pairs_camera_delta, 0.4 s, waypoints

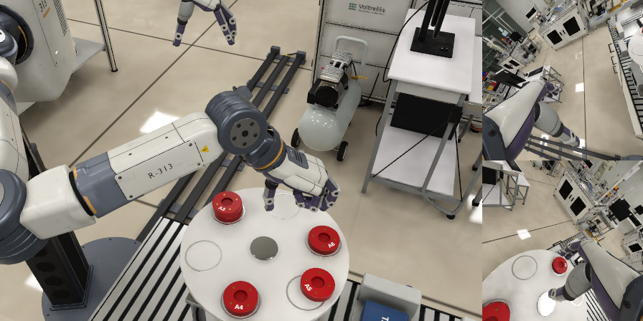R 94 72 738, 0 72 69, 100 -7 7, 76, tips 15 1 124, 24 92 125, 6 92 125, -10 40 66, -22 39 60. L -81 -262 938, 0 72 69, -100 7 -7, 96, tips 15 12 123, 21 -106 124, 4 -106 125, -13 -107 122, -28 -104 102. Base. Camera 1746, 0 -72 -69

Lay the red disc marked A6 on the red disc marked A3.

R: position x=+45 y=+38 z=+11 rotation rx=-0.2 ry=+0.3 rz=-0.2 grip=+1 thumb thumb_x=+0 thumb_y=-1 thumb_z=+0 index index_x=+0 index_y=+0 index_z=+0 middle middle_x=+0 middle_y=+0 middle_z=+0 ring ring_x=+0 ring_y=+0 ring_z=+0 little little_x=+1 little_y=+0 little_z=-1 | L: position x=+0 y=+0 z=+0 rotation rx=+0.0 ry=+0.0 rz=+0.0 | base forward=+0 left=+0 turn_left=+0.0
